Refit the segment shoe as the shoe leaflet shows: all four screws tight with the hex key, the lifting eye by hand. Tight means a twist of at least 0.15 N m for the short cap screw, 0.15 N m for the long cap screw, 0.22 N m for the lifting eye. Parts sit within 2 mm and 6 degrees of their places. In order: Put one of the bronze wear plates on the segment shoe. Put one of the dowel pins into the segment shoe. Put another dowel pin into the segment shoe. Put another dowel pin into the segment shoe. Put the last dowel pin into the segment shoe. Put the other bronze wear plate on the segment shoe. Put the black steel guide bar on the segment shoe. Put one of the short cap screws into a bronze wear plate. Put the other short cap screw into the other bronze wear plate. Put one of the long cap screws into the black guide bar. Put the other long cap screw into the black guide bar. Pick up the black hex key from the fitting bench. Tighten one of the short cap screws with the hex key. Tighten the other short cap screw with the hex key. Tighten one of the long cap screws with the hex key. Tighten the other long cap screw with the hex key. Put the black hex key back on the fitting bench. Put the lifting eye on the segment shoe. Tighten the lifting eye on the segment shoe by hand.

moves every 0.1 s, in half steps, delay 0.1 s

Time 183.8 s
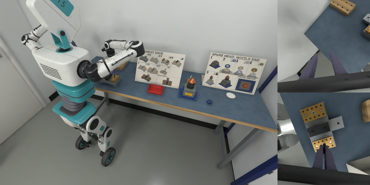C542 R446670508501600500571499571006e501591458 L350628565520591537555521419044e272605532

R502500499498482501500
R501496497498462501500e502498496
R502484499498470501500
R498470501500488500500
R483462514500488500500
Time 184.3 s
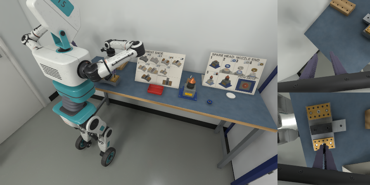C542 R446669508500600500557500582005e501590457 L351628565520591537555521419044e272605532

R463460528500480500500
R451470541500476500500
R444484546500476500500
R453502537500476500500
R467514525503478501500e474504533
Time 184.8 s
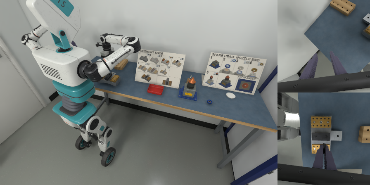C542 R436660516500600499542501591005e493587467 L350628565520591537555521419044e272605532

R483512514503486501500e487500513
R496504505
hold
hold
R500510500
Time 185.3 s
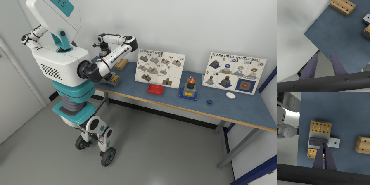C542 R431662519500600500532500595005e489588472 L350628564520591537555521419044e273605532

R500520500
R502520499
R502514499
R500508500
hold
